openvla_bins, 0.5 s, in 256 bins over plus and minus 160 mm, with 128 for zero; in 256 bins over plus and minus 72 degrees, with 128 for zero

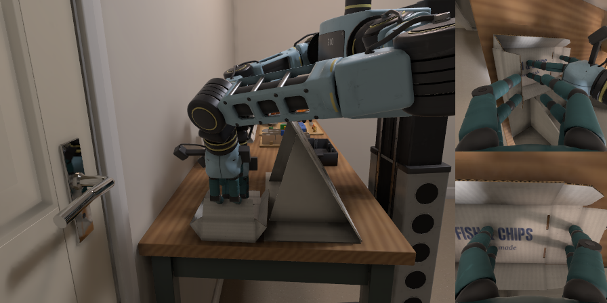R 23 132 815, 4 96 27, 12 -27 96, 112, tips 19 -66 131, 19 66 131, -19 67 131, -19 -66 131. L 4 78 679, 11 69 72, 11 -73 68, 30, tips 19 23 131, 19 -23 131, -19 -23 131, -19 23 131. Base. Camera 359, -4 -96 -27

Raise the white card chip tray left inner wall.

128 128 128 128 128 128 254 128 128 128 128 128 128 128 128 128 128 128 129 126 125 121 118 119 121 128 128 143 128 128 114 128 128 114 128 128 141 128 128 128 128
